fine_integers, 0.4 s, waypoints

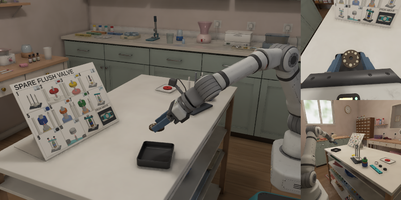R 591 505 133, 73 12 -67, 17 -99 0, 55. Base. Camera 261 1426 597, 34 -87 -35, -93 -36 0
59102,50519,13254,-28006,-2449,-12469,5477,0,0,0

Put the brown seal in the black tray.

59013,51586,6292,-27996,-2449,-12454,4483,0,0,-2
